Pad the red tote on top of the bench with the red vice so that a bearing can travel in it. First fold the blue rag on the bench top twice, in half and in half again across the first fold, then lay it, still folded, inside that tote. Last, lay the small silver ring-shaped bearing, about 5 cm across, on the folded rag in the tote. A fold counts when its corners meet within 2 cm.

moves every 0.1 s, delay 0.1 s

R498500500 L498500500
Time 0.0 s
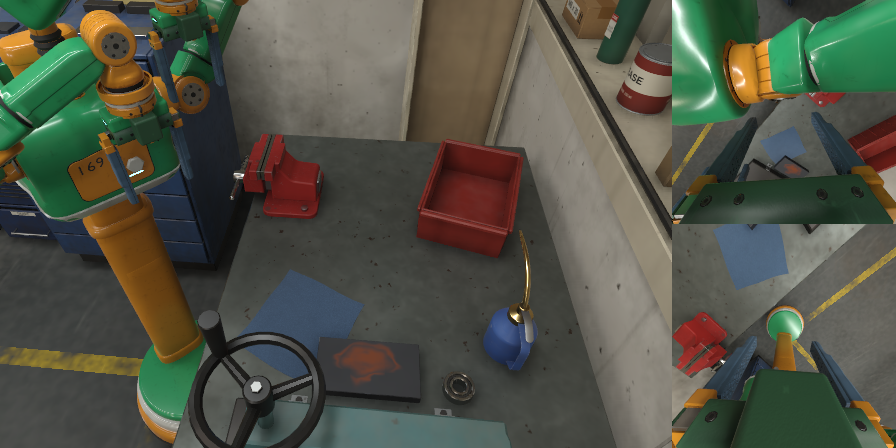C546 R434621386500600500422500437080e394584364 L440608438500600499578500563080e454575479

hold
L498499498498498501500
L498498494495494504500
L497497489491490507500
L497496484488486510500
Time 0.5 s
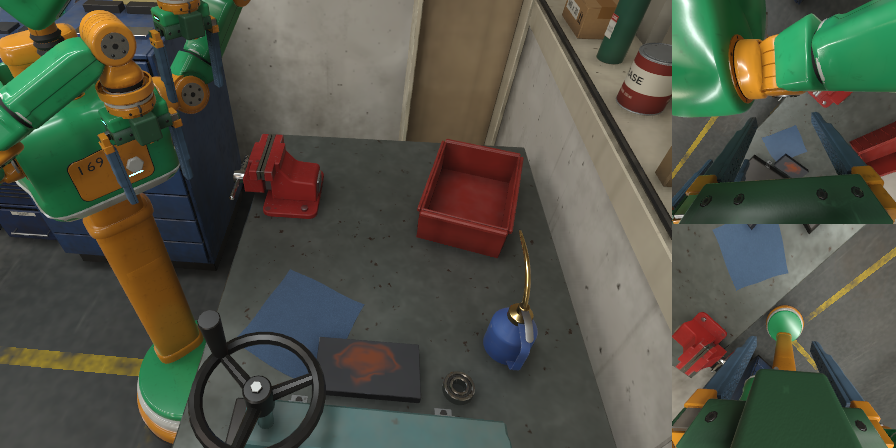C546 R433621386500600500422500437080e394584364 L440608435494600492572510569080e455576480

L497493480486483514500
L498488477484480518500
L500483473483476522500
L503478471482473528500
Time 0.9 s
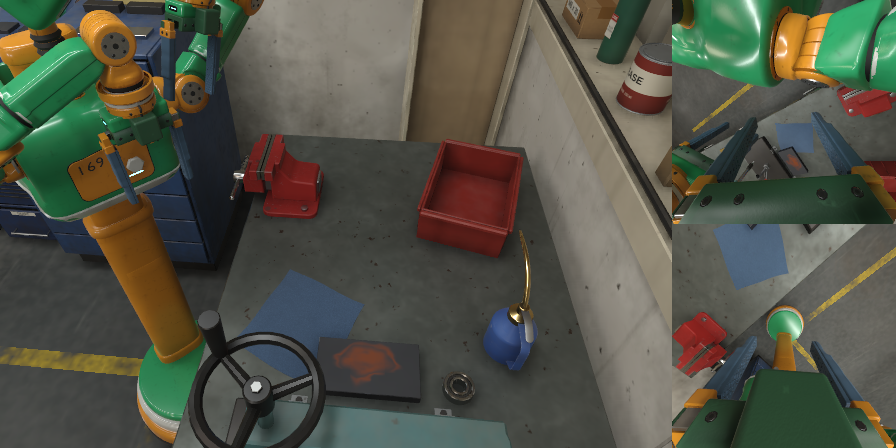C546 R433621386500600500422500437080e394584364 L440603425475591466542542580080e459582483

L507471469481471534500
L513464469482470540500
L521458470484470547500
L531454472485472554500
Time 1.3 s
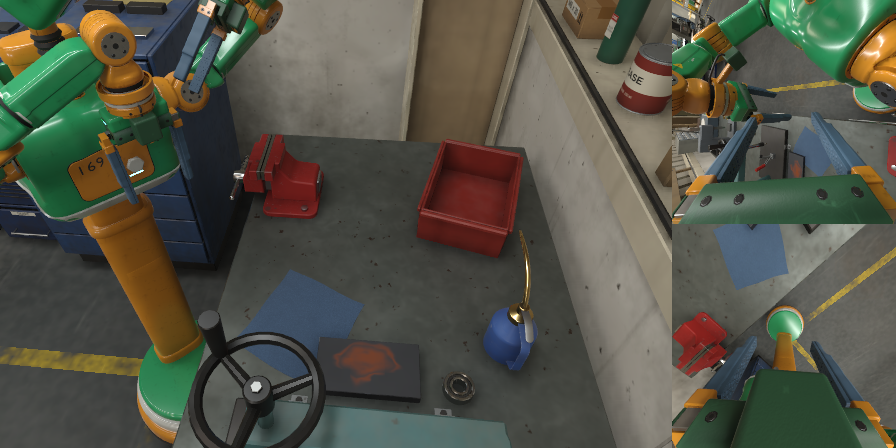C546 R433621386500600500422500437080e394584364 L446588412453554430473566570080e466594485

L541453475487475560500
L552454478489479566500
L564458480491485573500
L573468480492492577500e517545480
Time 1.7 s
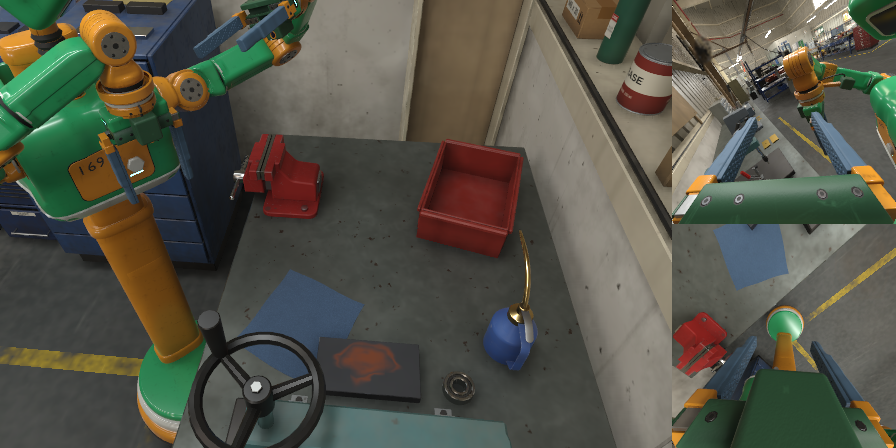C546 R434621386500600500422500437080e394584364 L468568403453492412412512545080e474611482

L580482477493498579500e516546471
L584494470493505583500e513545464
L586507464491512585500e509539459
R498500500 L589518459486517587500
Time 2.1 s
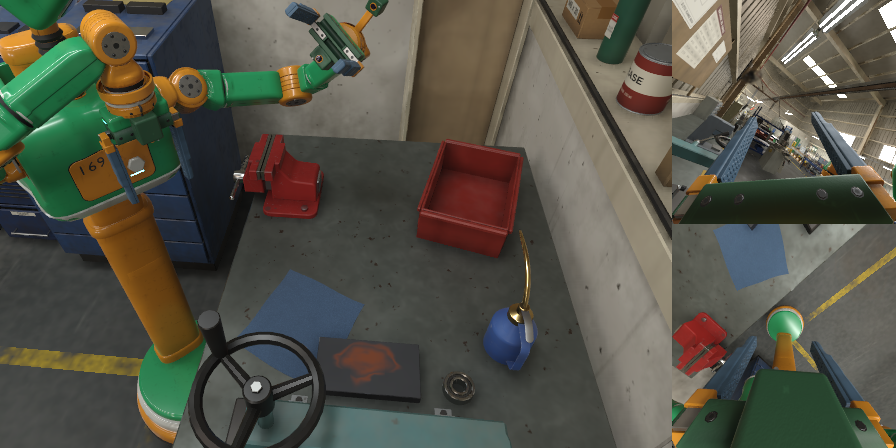C546 R434621386500600500422500437080e394584364 L504565392487444418461427556080e480629467

L594526456480517587500
L593532458479512579500e502508447
L582534464483506566500e502492455
L565534471489502553500e501484463
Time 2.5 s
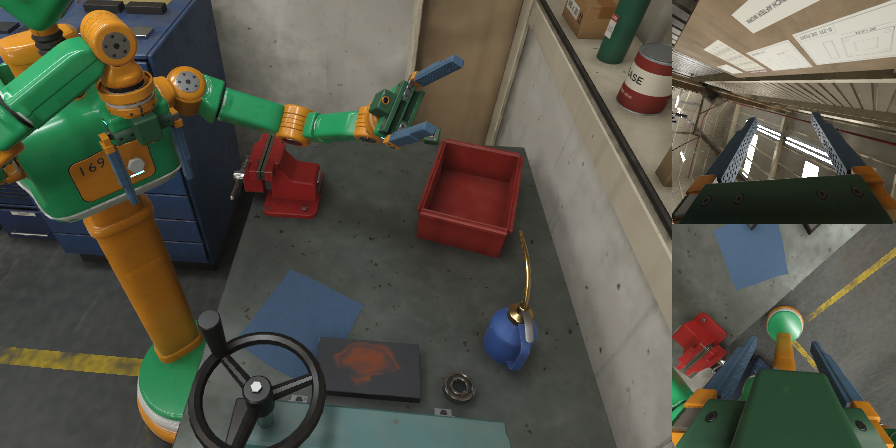C546 R434621386500600500422500437080e394584364 L543577374542438434552457573080e481633445

L550532475491502547500
L534525476489505543500
L518512479480510541500
L506495486467514539500
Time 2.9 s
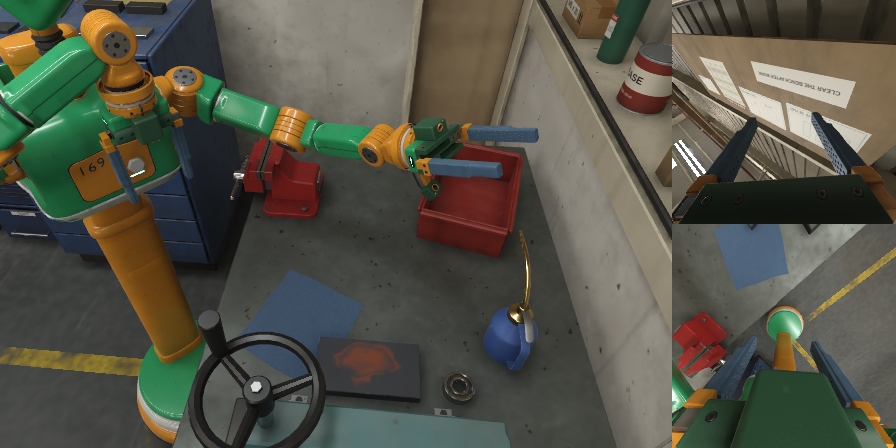C546 R434621386500600499422500437080e394584364 L560587363567461437572514568080e480625431

L503485499456515537500
L505486512453512533500
L509497520454508531500
L512510522457506530500e492505486
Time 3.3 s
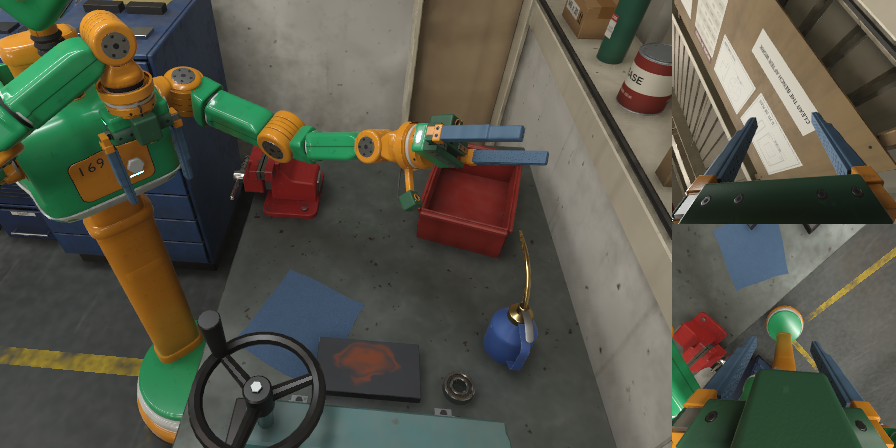C546 R434621386500600500422500437080e394584364 L563583365576459450556580521080e476624422

L514523520459505530500e493504490
L516536520458504533500e492506491
L513546515460504533500e490507489
L507548509466503530500e490506489
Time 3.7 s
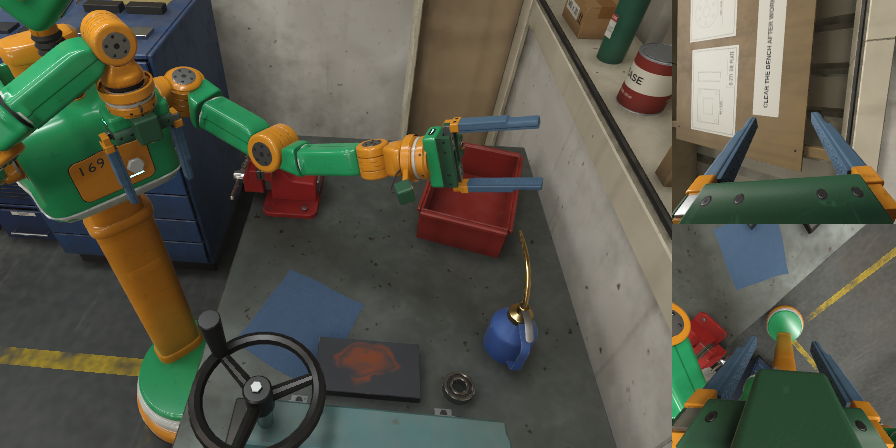C546 R434621386500600500422500437080e394584364 L570597372589471464516592466080e473626418

L502551504469503529500e490506489
L498551498472503527500
L493549492474503526500
L488544485475504525500
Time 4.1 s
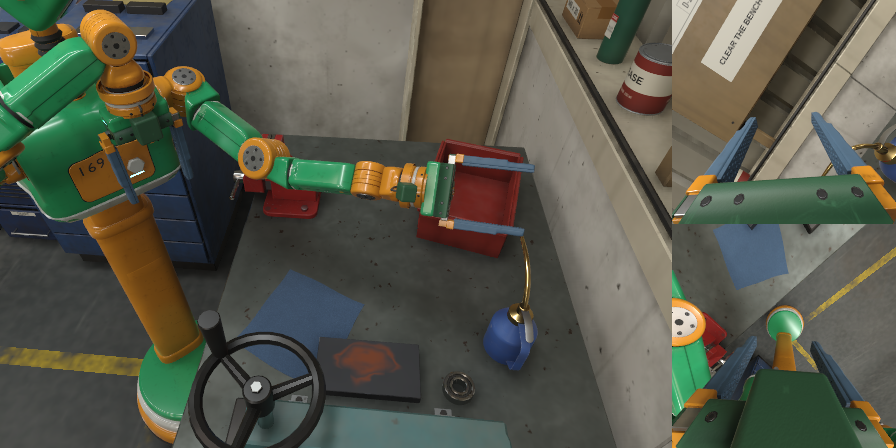C546 R434621386500600500422500437080e394584364 L571620370594494467479568429080e469628414

L484537479476505523500e492497492
L480528474478506521500e492494491
L477521471479506519500
L477515472482506516500
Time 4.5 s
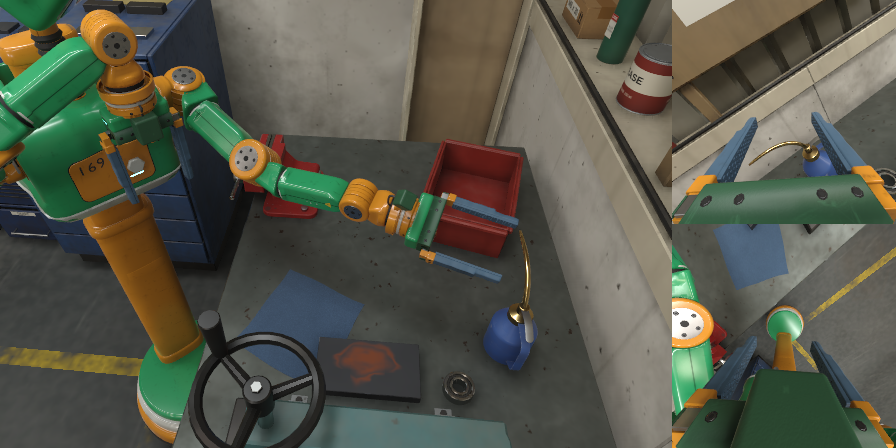C546 R434621386500600500422500437080e394583364 L564633358590511458457530415080e465627410

L480509476486505513500
L483506482490504510500
L487503488493503506500
L493500495496502503500
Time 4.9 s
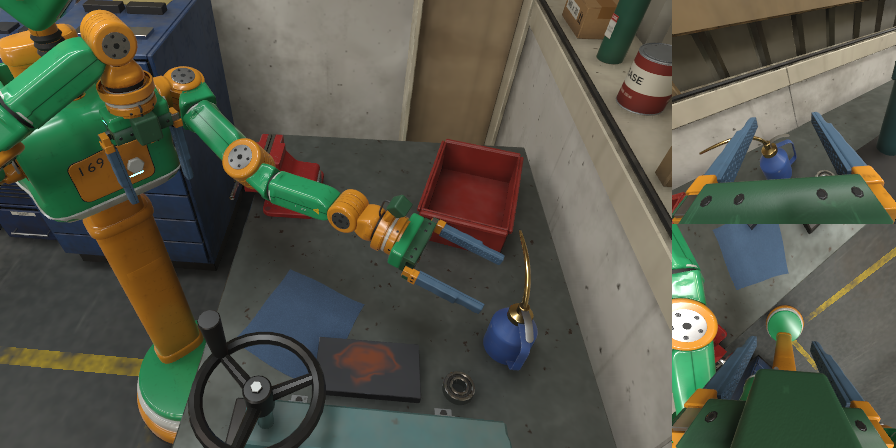C546 R434621386500600500422500437080e394584365 L558637350586516451449509414080e464626409

L496499500
hold
hold
hold
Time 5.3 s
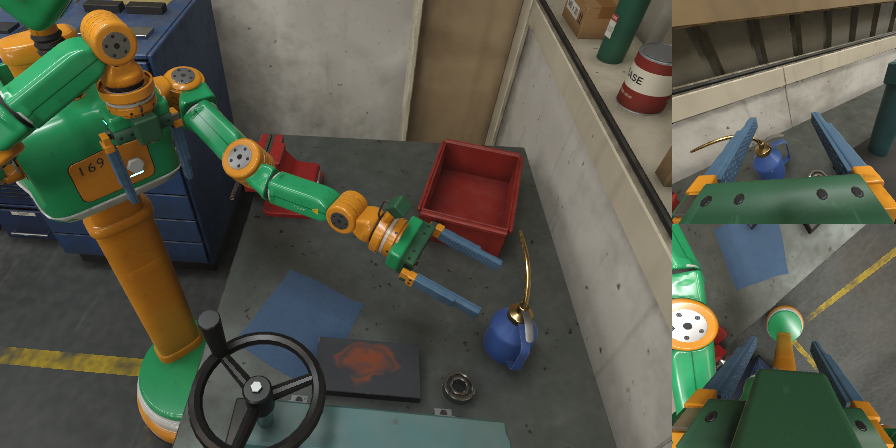C546 R434621386500600500422500437080e394583365 L557637349585517449448507415080e464626409

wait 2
R498503500 L497501502
R498508500e500509500 L497507502e500506499
R498514500e500516501 L497513502e500513499
R498519501e501521501 L497518502e500519500
R498524501e501523498 L497523502e501521501
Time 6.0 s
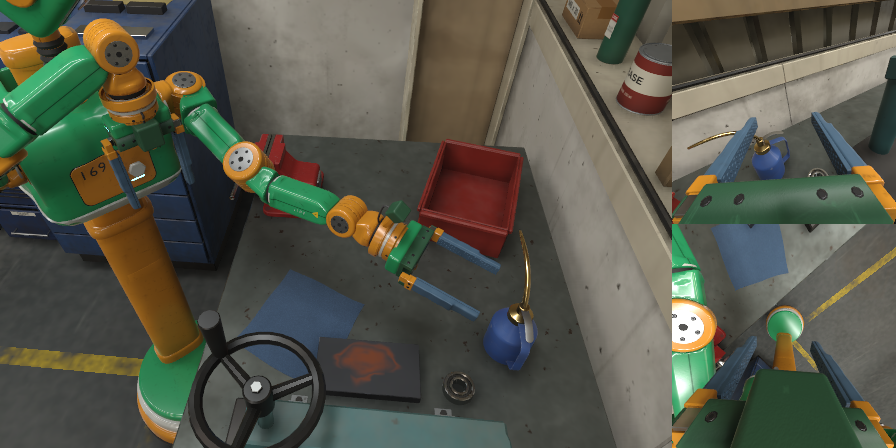C546 R434625386500600500422500437080e394589364 L557641349585516449448507415080e464631408

R498527500e500524497 L497526502e502522502
R498524500e500523498 L497523502e501522501
R498520500e501522500 L497520502e501521501
R498520500e501521500 L497519502e501520501
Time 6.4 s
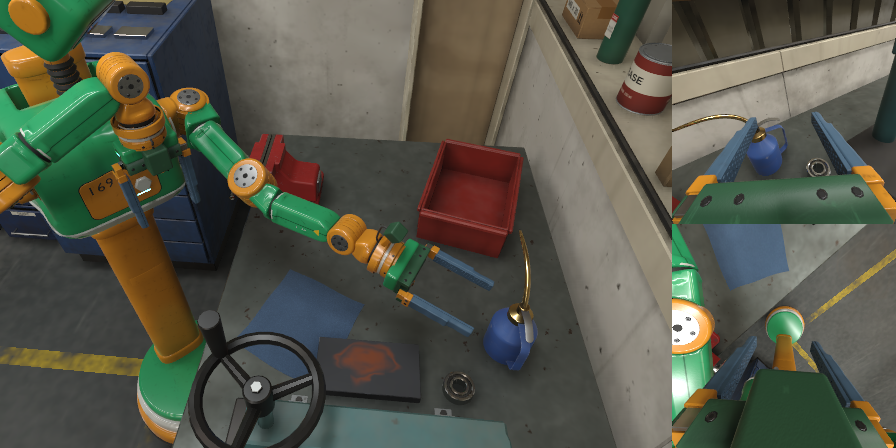C546 R434636386500600500422500437080e394599363 L557652349585516449448507415080e464641409

R499519501e501520501 L497518502e500520500
R499519501e501521501 L497518502e500520500
R498521500e500521499 L497519502e500520500
R498520500e500520499 L497519502e500520500
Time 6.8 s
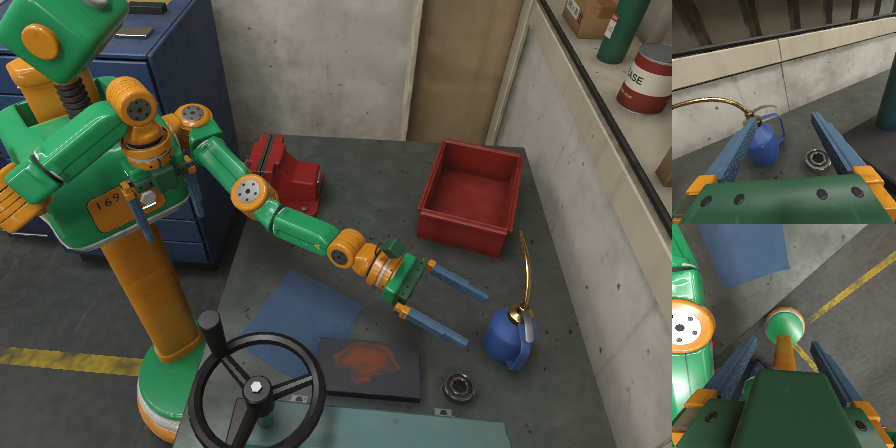C546 R434644386500600500422500437080e394605364 L557659349585517449448507415080e464647409

R498519500e500521500 L497519502e501520500
R498519500e501521500 L497519502e501520500
R498520501e501521500 L498518502e501519500
R498521501e500521500 L498519502e501520500
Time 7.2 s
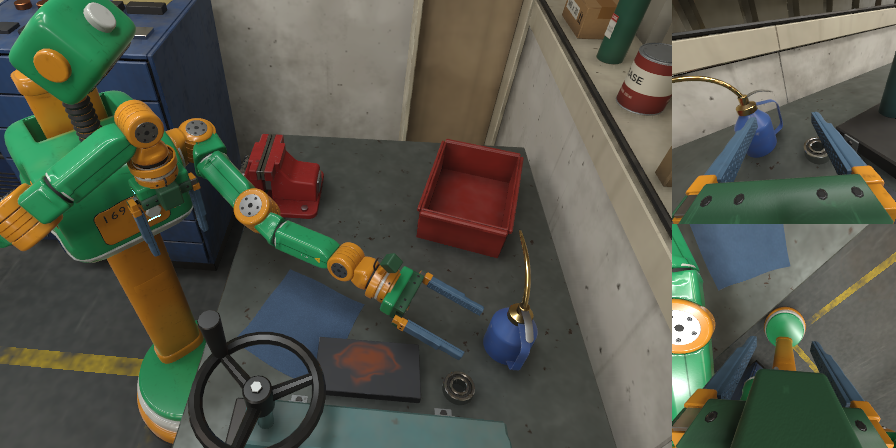C546 R433653386500600500422500437080e394616364 L557669349585517449448507415080e464658409

R499522500e500522500 L497520502e500522500
R499520500e501522500 L497520502e500522500
R498517500e501520501 L497517502e500520500
R498513500e500517503 L497512502e500518499
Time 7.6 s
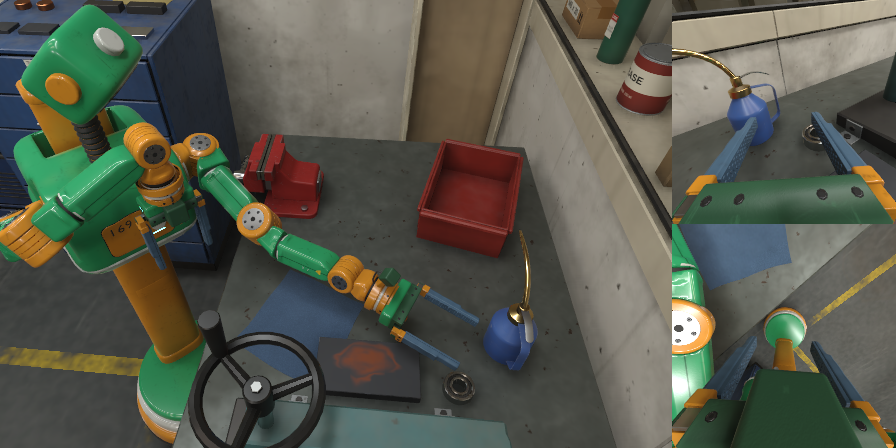C546 R434661386500600500422500437080e394623364 L557677349585517449448507415080e464665409

R498507501e500511503 L497506501e500511499
hold
R499501500
hold
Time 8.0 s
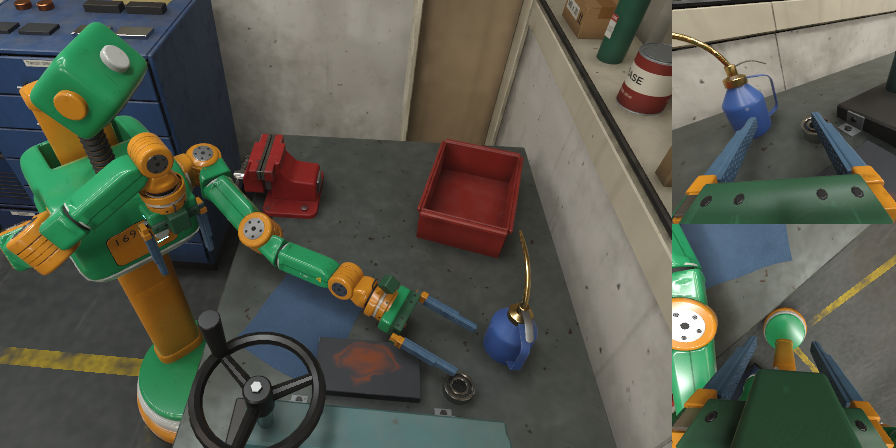C546 R433665386500600500422500437080e394628365 L557681349585517449448507415080e464669408

hold
hold
L498504503
L498509503501500501500
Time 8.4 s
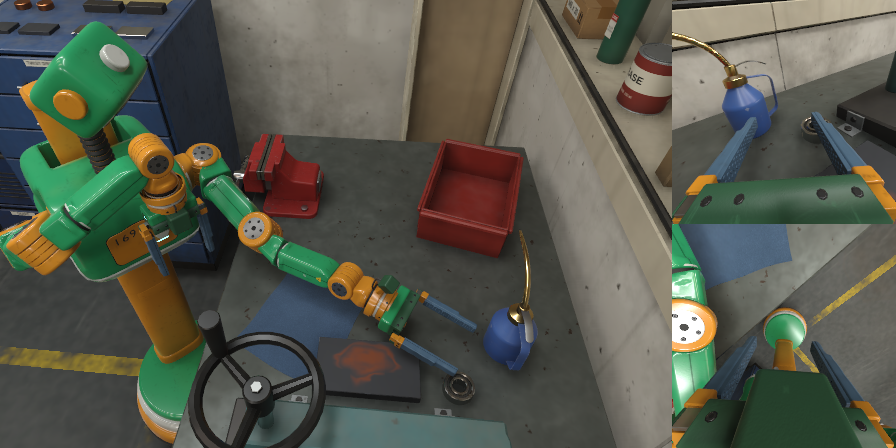C546 R434665386500600500422500437080e394628365 L557681349585517449448507415080e464670409

L499512503
L499511503
hold
L497504501501500501500
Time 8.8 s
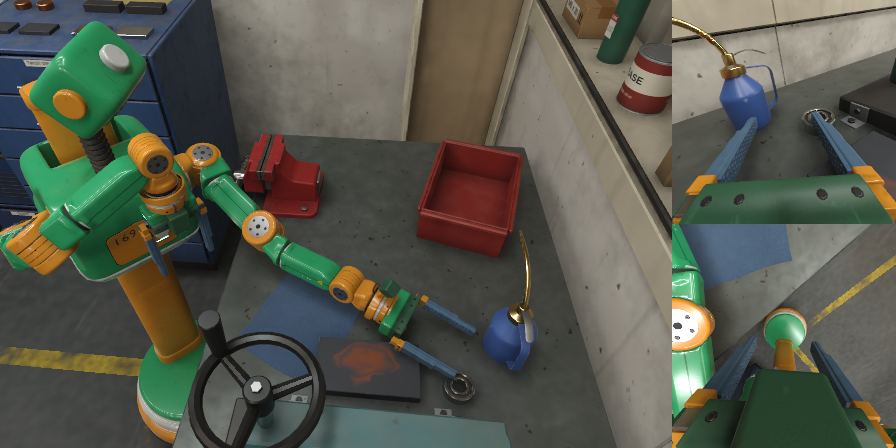C546 R433665387500600500422500437080e394628365 L557685350585517449448506415080e465670410

hold
hold
hold
L499505508504499505500
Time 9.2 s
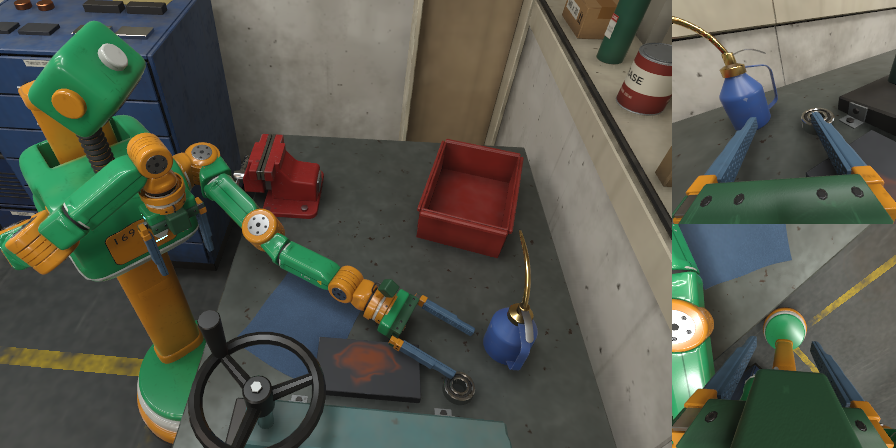C546 R433665386500600500422500437080e394628365 L557685349584517449448506415080e466670410

R499500500 L498504512507498509500
L496504512508499510500
L497504514507498510500
L498504517506498510500
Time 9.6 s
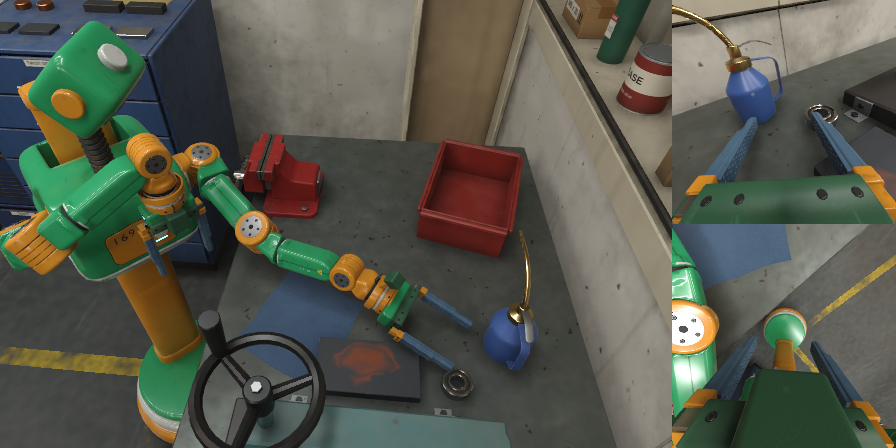C546 R433665386500600500422500437080e394628364 L556685353582531452449506414080e463669408

L498504520506498509500
L499504522506497509500
L499505522507496510500
L499505522507496510500
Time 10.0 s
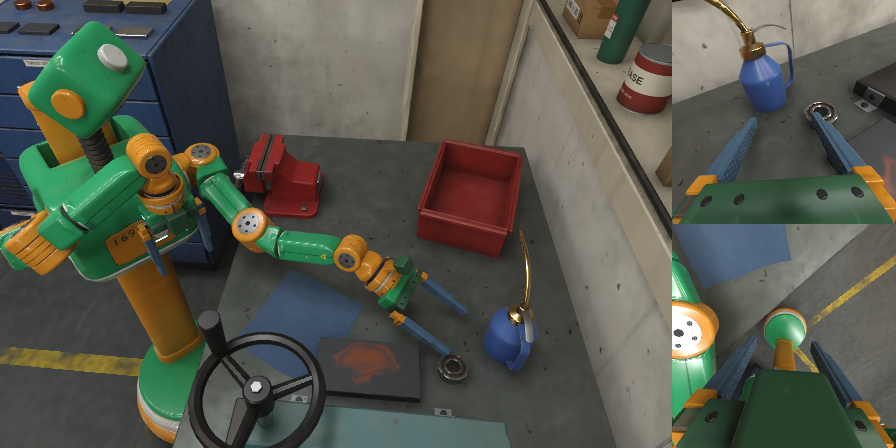C546 R433665386500600500422500437080e394628365 L556685362578547459451505413080e463664407

L499505522506497509500
L500505522506497509500
L500505520506497508500
L500505513505499505500
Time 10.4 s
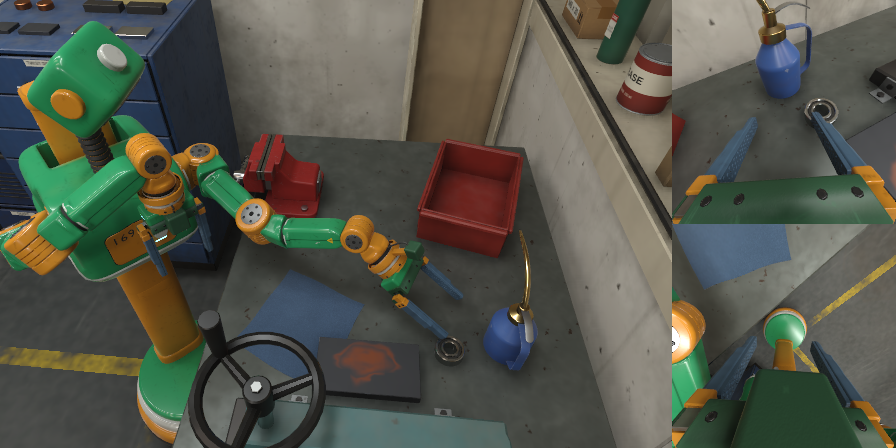C546 R433665386500600500422500437080e394628364 L555686370572559465454504411080e465660409

hold
hold
L501500501501500499500
L502496499501500498500
L503497497501500497500
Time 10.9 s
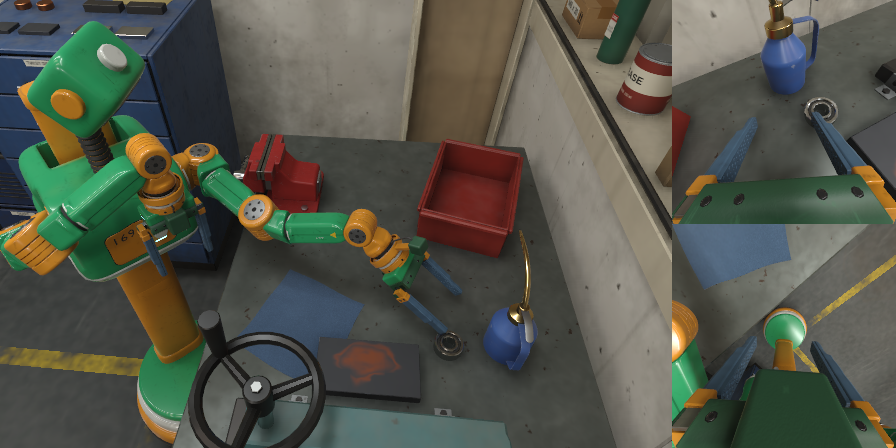C546 R433665386500600500422500437080e394628365 L556685371572560465454504411080e466660409

L501500497500500497500
L497503502501500500500
L493504508502499504500
L489505513504499508500
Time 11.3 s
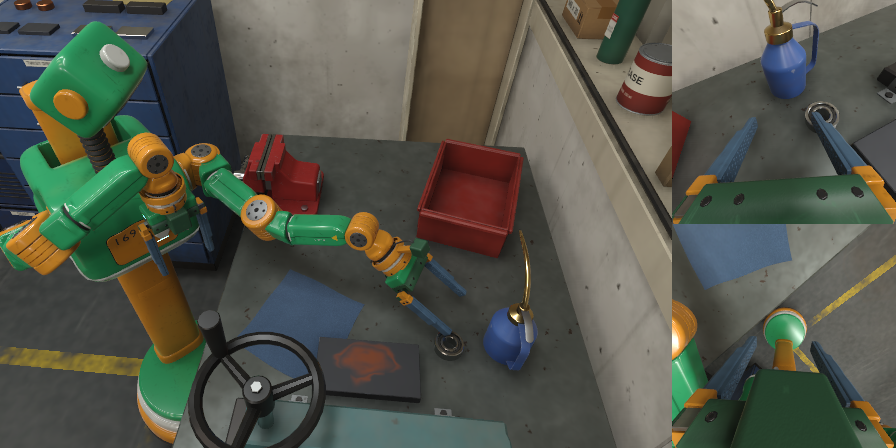C546 R433665386500600500422500437080e394628364 L557685371573560466454505411080e466660410

L486505517505499510500
L484505519505499510500
L483505520505499510500
L482505520506499510500
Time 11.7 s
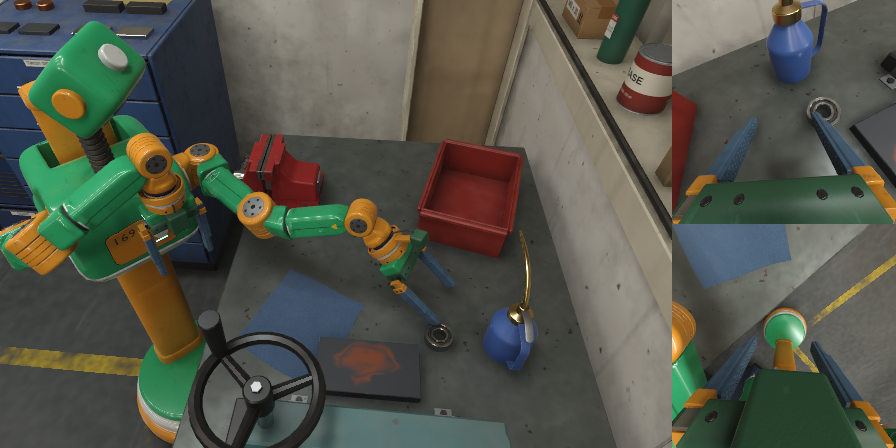C546 R433665386500600500422500437080e394628364 L552686376566569469455504411080e465658409

L482504520507498510500
L482504519506498510500
L484504518506499509500
L490504511504500506500
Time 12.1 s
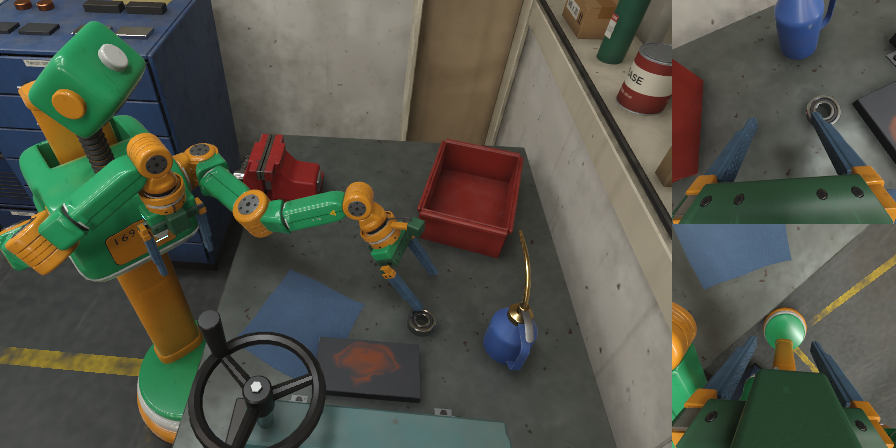C546 R433665386500600500422500437080e394628365 L544686385554580476456502410080e464655408

hold
hold
L498503502
R500496500e500496500 L498499502e501500500
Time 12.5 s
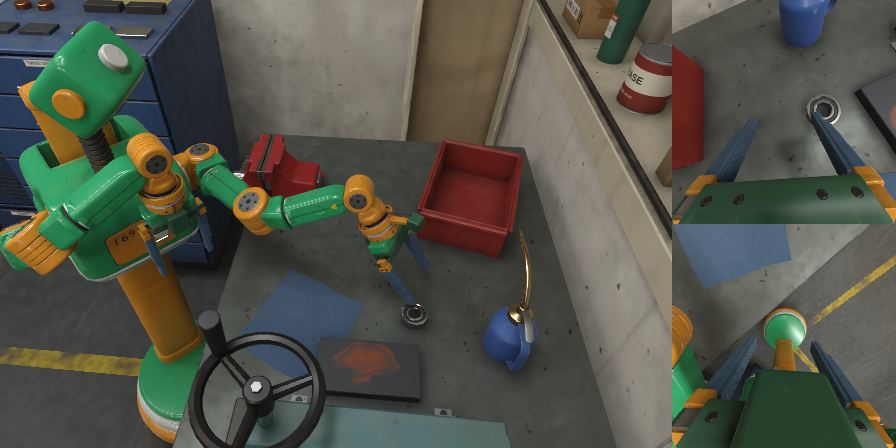C546 R433665386500600500422500437080e394628365 L543686387551582477456502410080e464654408

R500489501e500489500 L499492501e501493500
R499482501e500482499 L499483501e501484501
R497476501e500478500 L498475501e501477501
R497473500e500477502 L497472501e501475501
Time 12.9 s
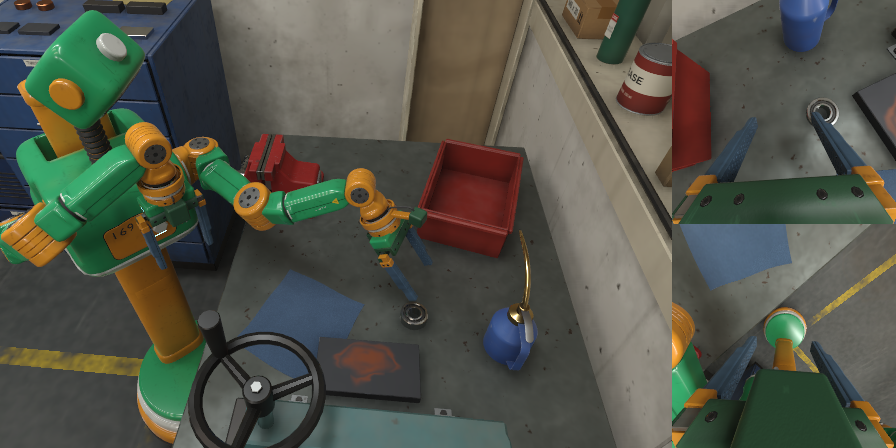C546 R434657386500600500422500437080e394620365 L543680387551583478456503410080e465648408

R498475500e501478502 L498473500e502476502
R499479500e501480500 L498478500e501479501
R499479500e501479500 L499479500e501479500
R499479500e500479500 L499479501e501479500
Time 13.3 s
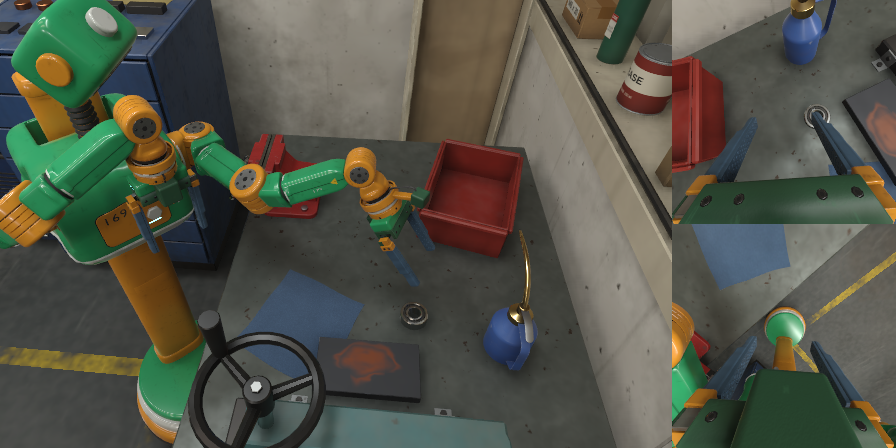C546 R434647386500600500422500437080e394611365 L543670387551583478456503410080e465638408

R498479500e500479500 L498478501e501479501
R498480500e500480500 L498479501e500480500
R498482501e501482499 L498481500e500481500
R498487501e501485496 L498486500e500485499
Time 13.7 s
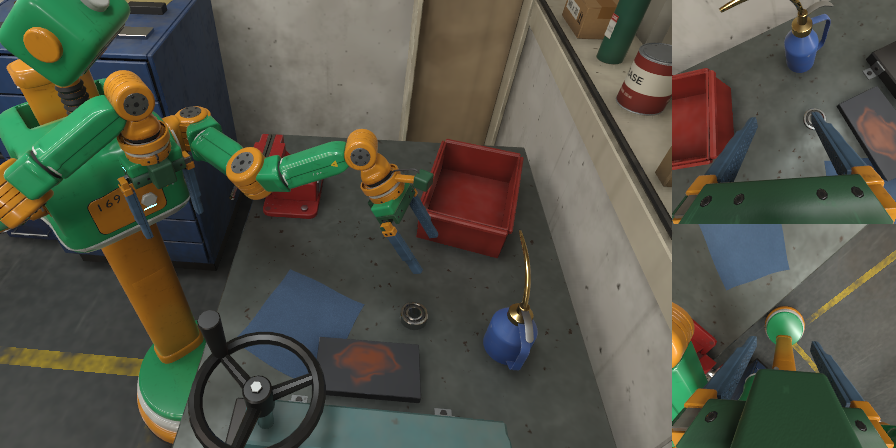C546 R433639386500600500422500437080e394604365 L543662387551583478456503410080e465631408

hold
hold
hold
hold
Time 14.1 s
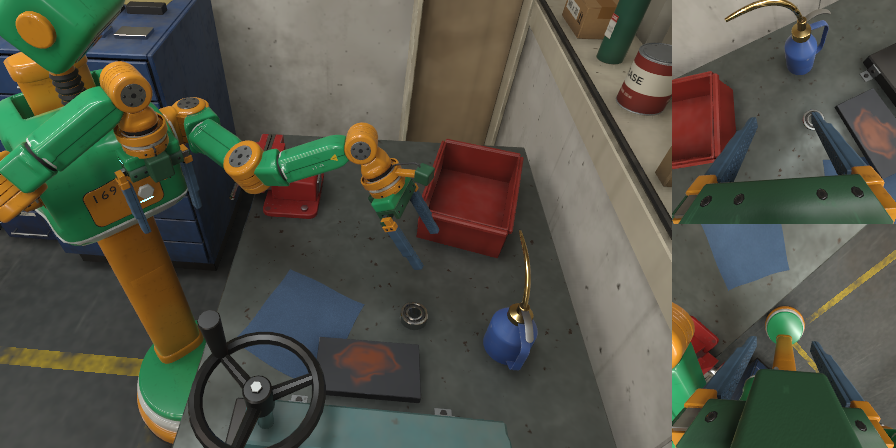C546 R434637386500600500422500437080e394600364 L543659387551583478456503410080e464627408

hold
R498499500 L501497504501499499500
L512490518504493494500
L531476545508483485500
L548453575513472474500
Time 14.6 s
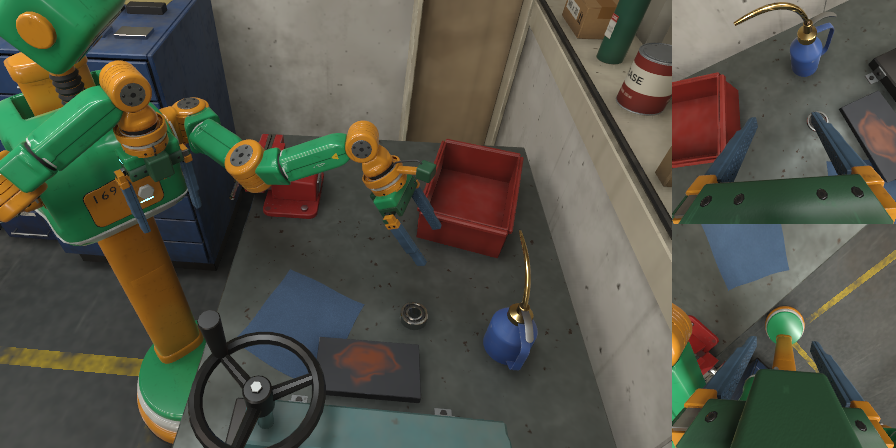C546 R433637386500600500422500437080e394600364 L547656393558580486463510408080e466627409

L554421601518465462500
L545385613524464449500
L522352605531468439500e519502521
R498500500 L494332573539477436500e517502524
